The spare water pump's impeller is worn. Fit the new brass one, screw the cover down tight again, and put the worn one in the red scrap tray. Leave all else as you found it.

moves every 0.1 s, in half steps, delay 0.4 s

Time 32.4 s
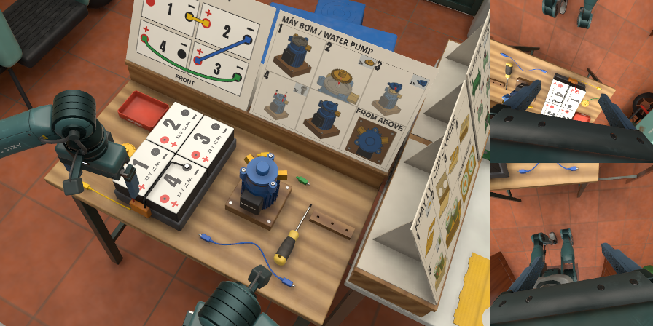C559 R501701285500600500595500468110e558668241 L441698358500600500405500532110e372668342

B561491479
B563490478
B564490477
B562491478
B558492480
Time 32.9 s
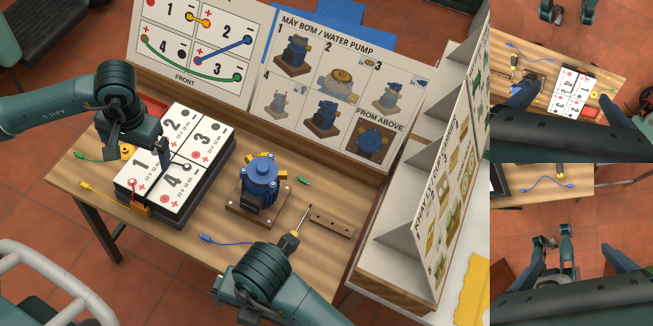C559 R513701300500600500593500463110e567668253 L457698376500600500407500537110e387668364

B550493483
B541494486
B530496489
B518498493
hold
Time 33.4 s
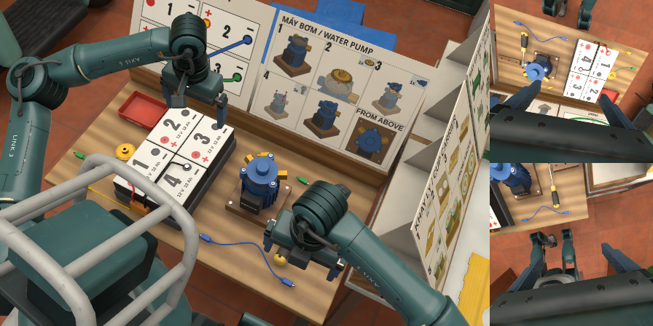C559 R534701323500600500590500456110e584668271 L484698403500600500410500544110e413668396

hold
hold
hold
hold
hold
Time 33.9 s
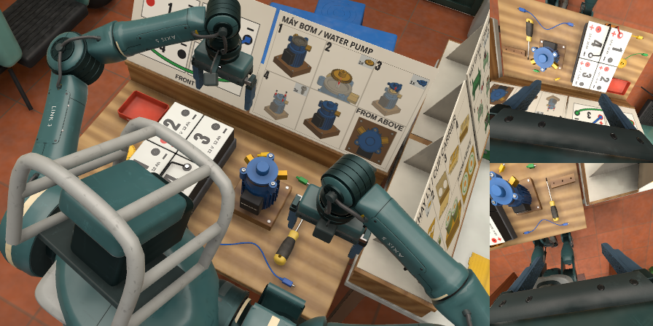C559 R543701332500600500588500453110e591668278 L496698414500600499412500547110e425668409

hold
L508506494500500500496
L520512489500500500492e512490495
L532520480e522478489
L542526474500500500496
L549534470e539498492
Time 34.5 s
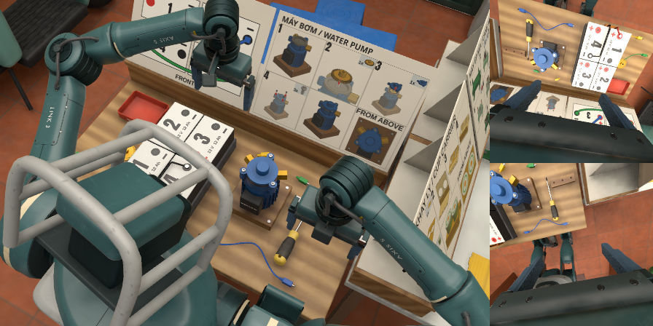C559 R543701332500600500588500453110e591668278 L496698413500600500412500547110e425668409

L552540468500500500497
L553544464
L551546464500500500496
L549546465
L546546467501500498496
